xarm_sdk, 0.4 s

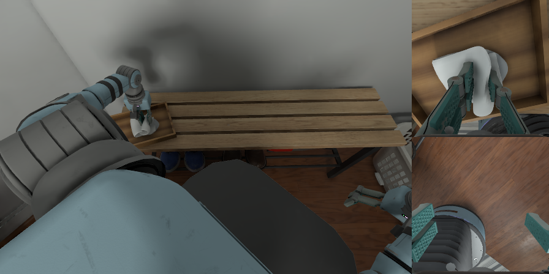R 455 -211 599, 0 0 -100, 0 -100 0, 120. L 258 565 499, -2 2 -100, 70 -71 -3, 20. Camera 82 47 1188, 36 35 -86, 69 -72 -1
right.set_servo_cartesian([454.6, -211.4, 599.2, 179.9, 0.1, 0.0])
right.set_gripper_position(850)
left.set_servo_cartesian([258.3, 565.4, 499.2, -178.4, 0.0, 44.5])
left.set_gripper_position(144)

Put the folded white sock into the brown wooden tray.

right.set_servo_cartesian([454.6, -211.2, 599.2, 180.0, 0.1, 0.0])
left.set_servo_cartesian([257.2, 566.4, 496.6, -178.8, 0.2, 44.7])
left.set_gripper_position(49)
